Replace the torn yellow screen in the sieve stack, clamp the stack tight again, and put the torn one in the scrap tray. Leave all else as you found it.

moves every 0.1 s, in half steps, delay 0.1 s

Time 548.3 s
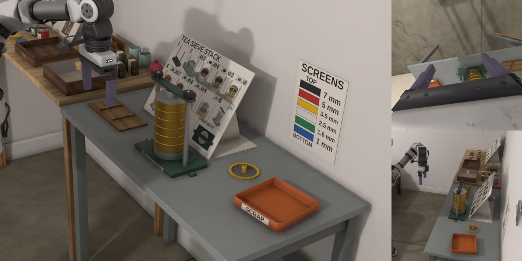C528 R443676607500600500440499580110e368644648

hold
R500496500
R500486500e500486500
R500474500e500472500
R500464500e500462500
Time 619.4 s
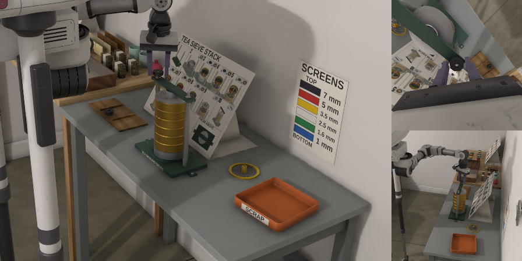C528 R477688679500600500400500508039e392643660

hold
R500500500499500502500
hold
R500500500500492500500
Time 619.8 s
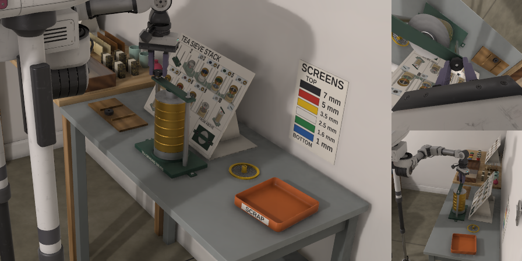C528 R477688679500600500402500518029e392643660

R500500500500452500500
R500500500499412502500
R500500500500392500500
R500500500500388500500
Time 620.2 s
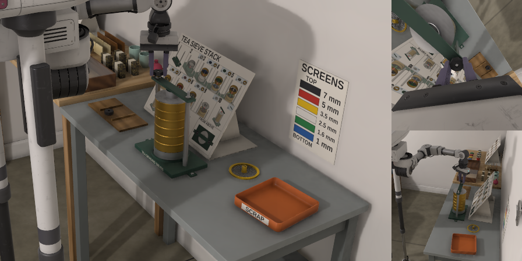C528 R477688679500600500401500484029e392642660

R500500500499388502500
R500500500499390502500
R500500500499390502500e503488499
R500500500499388502500
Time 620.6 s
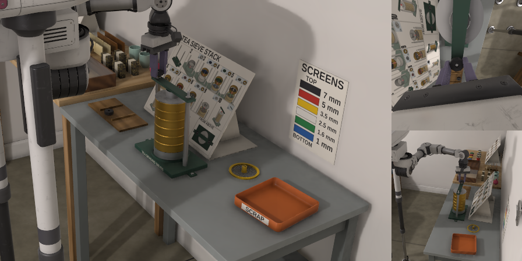C528 R478688679500600500446500416029e391638659

R498500499499388502500
R498500499500388500500
R498500499499388502500
R498500499497388501500
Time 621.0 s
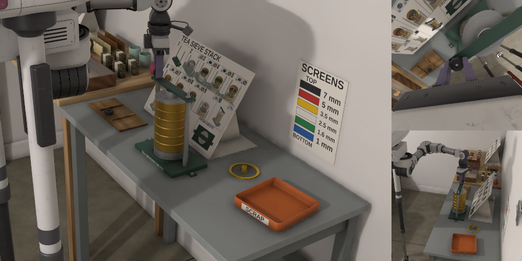C528 R478688679500600500527500404029e391635659

R498500499500388500500
R499500497500388500500
R499500497498388499500e502484497
R499500497498390499500
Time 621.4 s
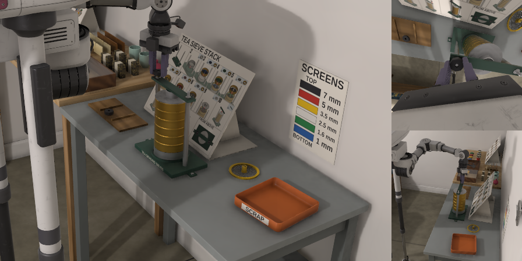C528 R477688679500600500590500457029e391629658

R499500497500390500500
R501500498500388500500
R501500498498388499500
R501500498498396499500
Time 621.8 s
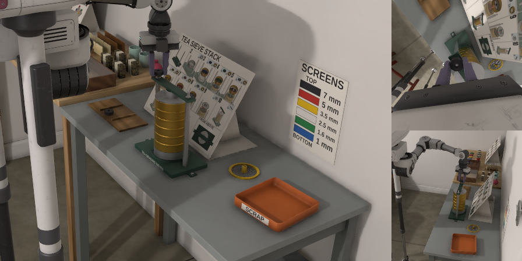C528 R477688679500600500592500539029e392624656

R500500500499436502500
R500498500499478502500
R500496500500496500500
R501494498
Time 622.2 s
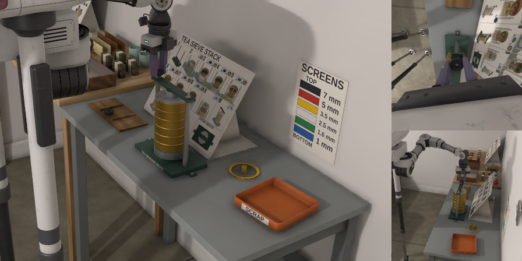C528 R477688679500600500562501578029e392620655

hold
R500498500
hold
hold
R500486500
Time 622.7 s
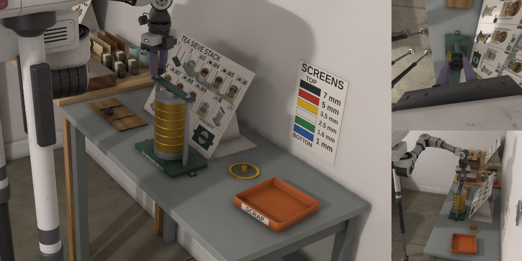C528 R477687679500600500562500578029e392620655

R500472500
R498464503500502500500e498494496
R493466507500506500500e492514502
R475480524500510500500e481534504
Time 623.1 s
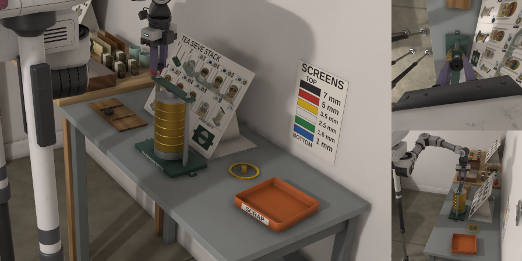C528 R477682679500600500563500578029e392618654

R457498541500516500500e472534499
R441516559500526500500
R433530569500532500500
R430544572500536500500
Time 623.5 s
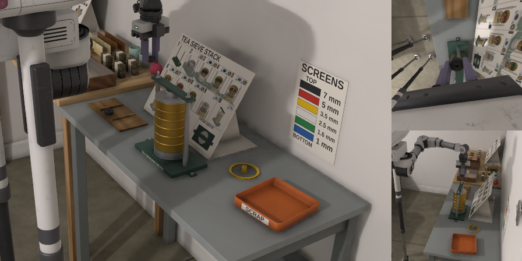C528 R469681688500600500573500569029e386625654

R433554569500538500500
R438564560502540501500
R445576553502542501500
R456588543502542501500
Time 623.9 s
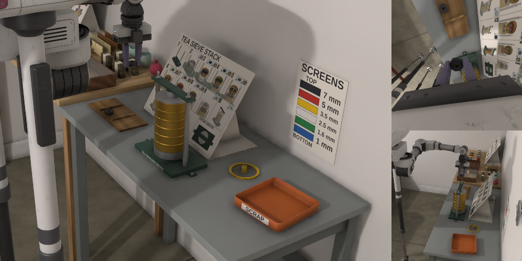C528 R454692702500600499589500546029e380634653

R467598533501542498500
R480604520501540498500
R491606511502538501500
R498608503502536501500
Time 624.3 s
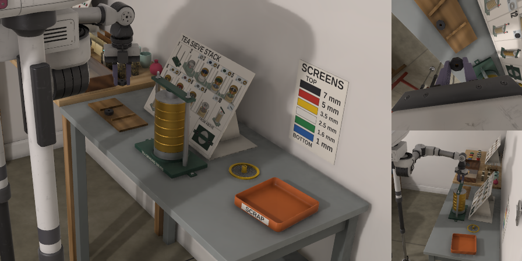C528 R446713710501600499599500516029e378646653

R500608500500534500500
R501598498501524498500e506558499
R500584500501514498500
R500560500500508500500
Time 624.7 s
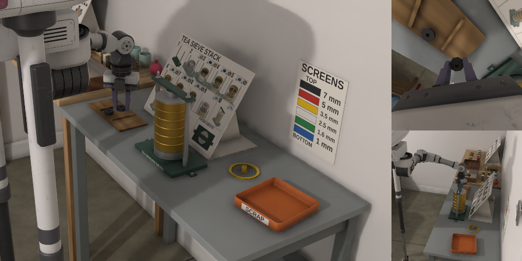C528 R446736710500600499600500492029e380658654

R500538500
R501522498
R499518497
hold
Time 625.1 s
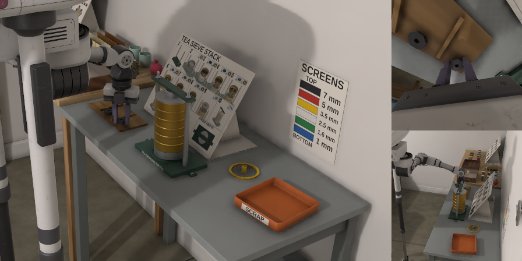C528 R446746710500600499599500488029e382663654

R499506502
hold
hold
R500500500
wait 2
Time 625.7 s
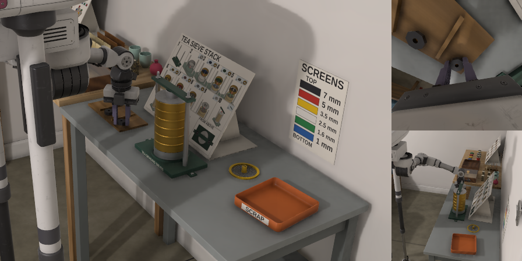C528 R446746710500600499599500488029e382663654

hold
R500502500500500500521
hold
hold
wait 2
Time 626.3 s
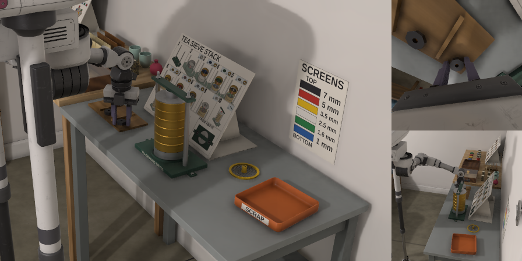C528 R446747710500600499599500488043e382663654

hold
hold
hold
R499482502
R499460502500502500500
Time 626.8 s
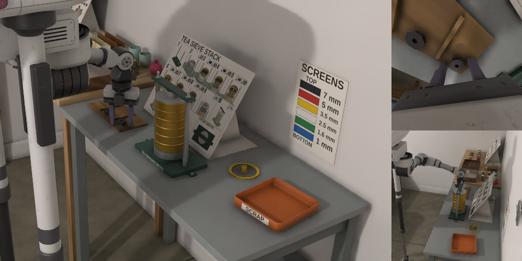C528 R446746710500600499599500488050e382663654

R499434502500512500500
R500414500500526500497
R500402500500542500507
R501396498500552500500
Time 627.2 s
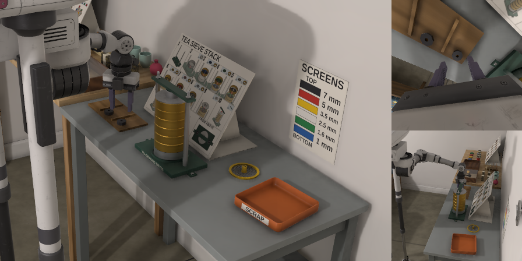C528 R446731710500600500597500475050e380656654

R501396498500560500500
R505396496498564499500
R512398489498568499500
R521402478500570500500e500458496
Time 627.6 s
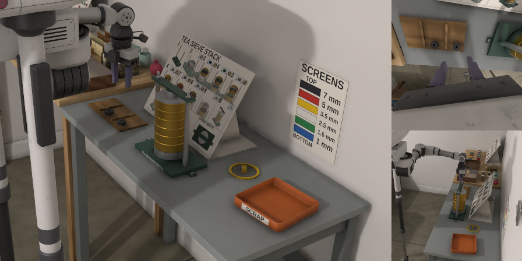C528 R447708709500600500575500434047e378643653

R531408466500572500500e506466499
R540416456498574499500
R549430446498574499500
R557442437500574500500
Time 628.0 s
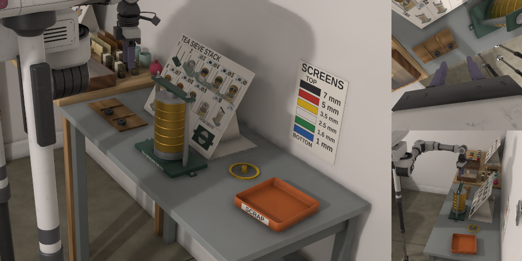C528 R454688701501600500529500404047e379635652

R561454430500574500500
R565466428499572502500
R567478424499570502500
R569488421498568499500
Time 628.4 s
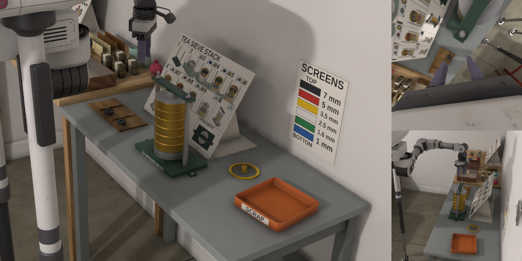C528 R468679686500600500474500404047e384631655

R569498421498564499500
R567508424500560500500
R560514432500552500500
R550520444498542499500
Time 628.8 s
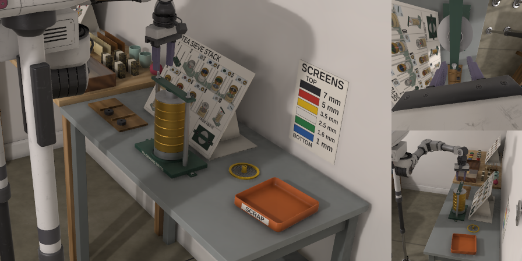C528 R483679669500600501432500427047e394631659

R533530464498530499500
R515538484498520499500
R504542493500510500500
R501540498500504500500
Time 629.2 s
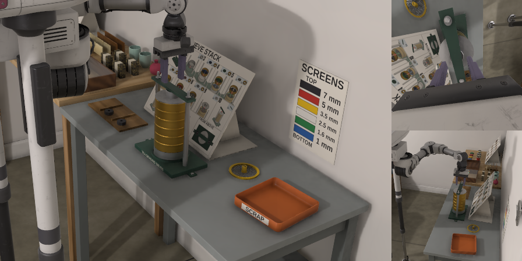C528 R489686663500600500418500442047e400634662

R500530500
R500518500500500500470
R500508500
hold
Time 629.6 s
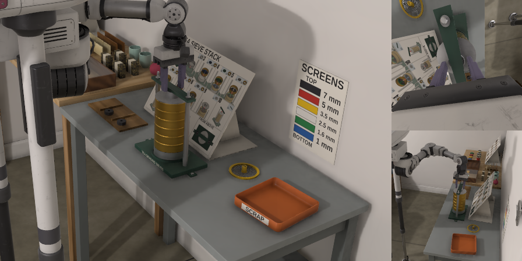C528 R489692662500600500418500443047e401638663

hold
hold
hold
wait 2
R500488500
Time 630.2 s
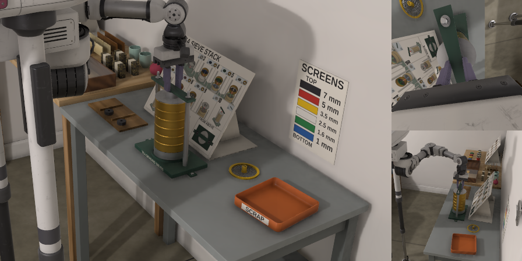C528 R489692662500600500418500443027e401638663

R500476500
R500470500
R500468500
R499466502
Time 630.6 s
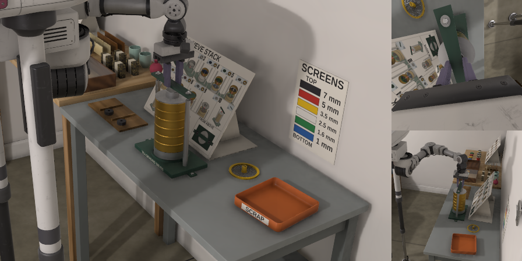C528 R489688662500600500418500443027e401636663

R499466502
R499470502
R496476507
R489480517
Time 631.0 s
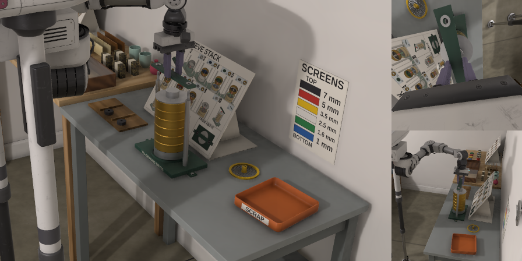C528 R489681663500600500418500443027e401632662

R484484528
R477486540
R471488550
R465492558
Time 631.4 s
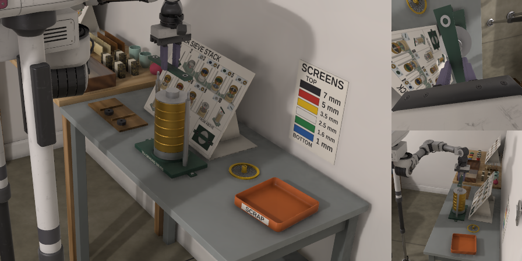C528 R486677668500600500418500443027e398631661

R461494565
R460496570
R460500570
R459504569
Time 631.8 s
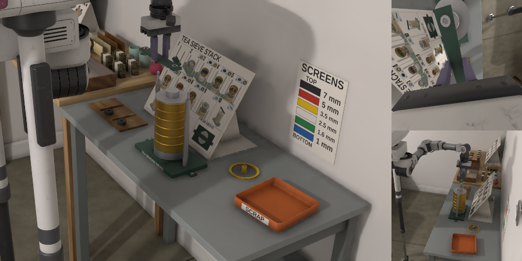C528 R477676682500600500418500443027e393632659

R458506570
R459510569500502500500
R461514568
R461518568
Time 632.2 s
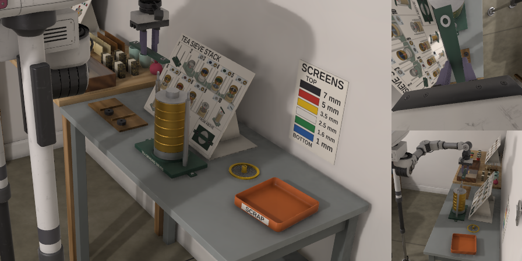C528 R468677697500600499417499444027e390634658

R460520567
R460526567
R464532565
R466536561
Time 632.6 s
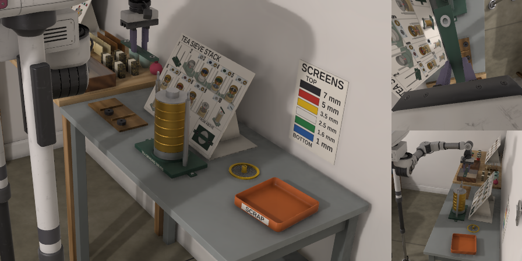C528 R459682712500600499417499444027e390637659

R467540559
R467548555
R471556550
R474562545503502499500
